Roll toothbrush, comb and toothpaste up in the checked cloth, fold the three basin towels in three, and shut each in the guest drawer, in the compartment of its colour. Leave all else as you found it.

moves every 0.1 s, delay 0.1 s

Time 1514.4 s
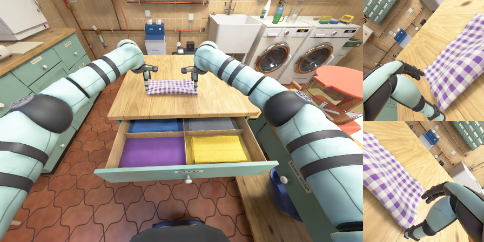C551 R520587380497600503501497600065t512500604i518578605m503578605e565551298 L457587384499600502504502400080t512507604i518414605m504414605e426550293 E497534

hold
R498506498t500501500i500499500m500499500 L501506499i500501500
R496515498m501500500 L502515501t500499500m500501500
R496518498t501505500i500497500m500498500 L501518501t501495501i500502500m500502500
R497517499t501500500i500499500m501500500 L500517501t500499500i500501500m500501500
R498512499t501500500m500499500 L500512500i500499500
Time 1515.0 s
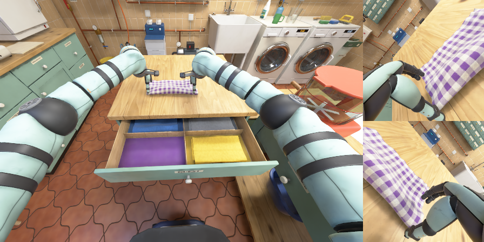C551 R518593380497600503501497600063t512502604i518577605m504578605e563554298 L458593385499600501504501400077t512505605i518416605m504415605e427552293 E497534

R499507498t500499500 L501508498500500500500i500499500
R500506497 L500507497
R501506497 L499507497t500501500
R501506498 L500507498
R500505498 L500506498
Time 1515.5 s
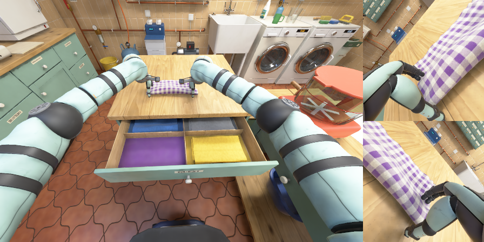C551 R518599380497600503501497600062t513502605i518576605m504577605e562557297 L458599385499600501504501400077t512506604i518415605m504416605e429556293 E497534

R500502498 L500502498
hold
R500502499500500500500
Rt500499500
R500502498t500499500
